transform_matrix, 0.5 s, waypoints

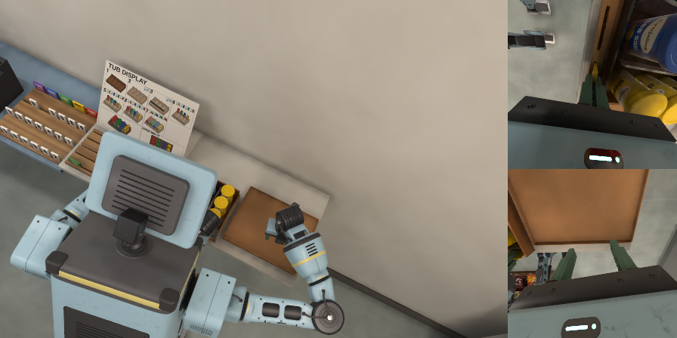R 356 -402 995, 0 -1 -100, 4 -100 1, 63. L 328 -143 893, 16 4 -99, 97 -17 15, 3. Base. Camera -171 -263 2335, 50 2 -86, 28 -95 14
right matrix: 0.999 0.041 0.001 0.356 0.041 -0.999 -0.007 -0.402 0.000 0.007 -1.000 0.995; gripper: 0.063
left matrix: 0.164 0.973 0.164 0.328 0.984 -0.173 0.045 -0.143 0.072 0.154 -0.985 0.893; gripper: 0.003
base: 0.000 0.000 0.000

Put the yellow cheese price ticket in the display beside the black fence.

right matrix: 0.999 0.041 0.001 0.356 0.041 -0.999 -0.006 -0.402 0.000 0.006 -1.000 0.995
left matrix: 0.157 0.988 0.005 0.334 0.988 -0.157 0.004 -0.142 0.005 0.004 -1.000 0.885; gripper: 0.000
